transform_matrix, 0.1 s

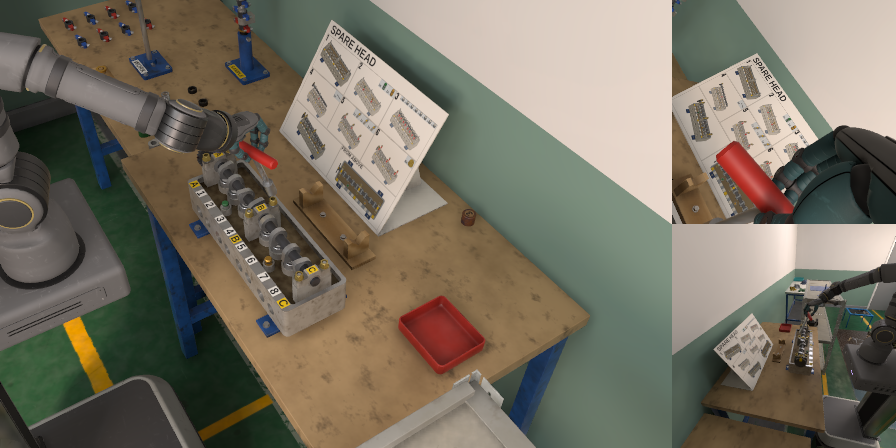R 433 -113 309, 26 7 -96, 89 36 27, 12, tips 13 25 104, 18 50 105, 3 49 105. Base. Camera 29 -981 1101, 39 58 -72, 84 -54 2
matrix: -0.365 0.893 0.262 0.433 0.931 0.358 0.075 -0.113 -0.027 0.271 -0.962 0.309; gripper: 0.012; thumb: 0.013 0.025 0.104; index: 0.018 0.050 0.105; middle: 0.003 0.049 0.105
base: 0.000 0.000 0.000

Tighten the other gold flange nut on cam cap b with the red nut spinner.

matrix: -0.380 0.871 0.312 0.427 0.925 0.368 0.096 -0.116 -0.031 0.325 -0.945 0.293; gripper: 0.000; thumb: 0.015 0.042 0.098; index: 0.017 0.041 0.102; middle: 0.004 0.040 0.100
